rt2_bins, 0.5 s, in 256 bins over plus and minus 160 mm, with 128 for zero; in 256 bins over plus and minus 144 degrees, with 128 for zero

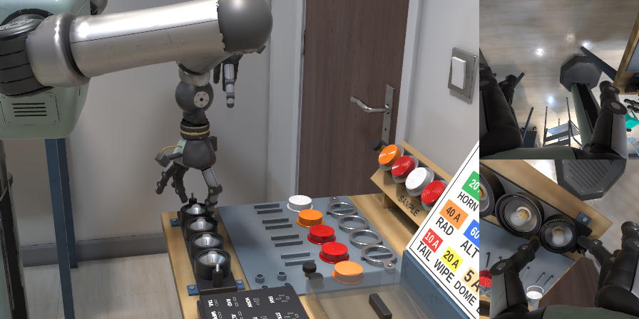R 347 -41 60, 0 0 -100, -65 76 0, 60, tips 0 -40 145, 23 93 137, 0 37 146, -23 93 136. L 447 319 194, 0 0 -100, 0 -100 0, 126, tips 0 76 145, 23 -100 131, 0 -74 147, -23 -100 131. Base. Camera 305 -1280 646, 10 92 -37, 99 -11 1

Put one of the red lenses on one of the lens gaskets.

0 134 124 139 128 128 129 121 128 127 128 128 134 124 128 129 128 128 133 124 128 128 128 128 128 128 0 128 128 128 128 128 128 128 128 128 128 128 128 128 128 128
